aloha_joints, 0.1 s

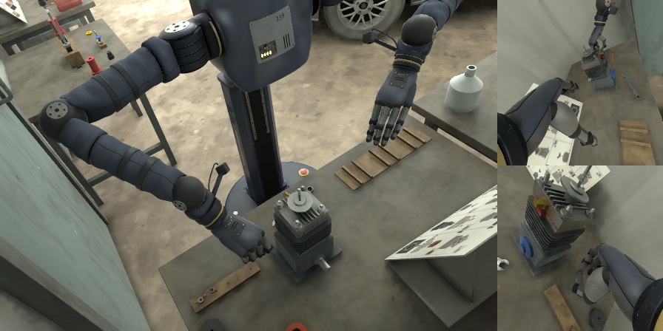R joints 97 81 -121 114 75 -27 7, 476 -329 125, 5 3 -100, 85 52 6, 2, tips 18 34 106, 18 58 108, 7 45 66, -10 41 59, -21 41 53. L joints 84 57 -87 126 83 -43 9, 440 75 248, 3 -19 -98, -47 87 -18, 96, tips 15 14 122, 21 -109 123, 4 -109 124, -13 -109 121, -28 -107 100. Torso joints 697. Base. Camera 896 -456 894, -63 25 -74, 52 84 -16
[1.470, 0.993, -1.517, 2.193, 1.445, -0.751, 0.163, 1.00, 0.015, 0.014, 0.122, 0.021, -0.109, 0.123, 0.004, -0.109, 0.124, -0.013, -0.109, 0.121, -0.028, -0.107, 0.100, 1.689, 1.414, -2.110, 1.993, 1.314, -0.477, 0.128, 0.02, 0.018, 0.034, 0.106, 0.018, 0.058, 0.108, 0.007, 0.045, 0.066, -0.010, 0.041, 0.059, -0.021, 0.041, 0.053, 0.697, 0.000, 0.000, 0.000]

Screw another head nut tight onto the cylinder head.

[1.471, 0.993, -1.517, 2.193, 1.444, -0.751, 0.164, 1.00, 0.015, 0.015, 0.122, 0.021, -0.108, 0.123, 0.004, -0.109, 0.124, -0.013, -0.110, 0.121, -0.028, -0.107, 0.099, 1.746, 1.413, -2.054, 1.984, 1.478, -0.579, -0.003, 0.00, 0.018, 0.036, 0.105, 0.019, 0.054, 0.106, 0.007, 0.045, 0.065, -0.010, 0.041, 0.059, -0.021, 0.041, 0.053, 0.697, 0.000, 0.000, 0.000]
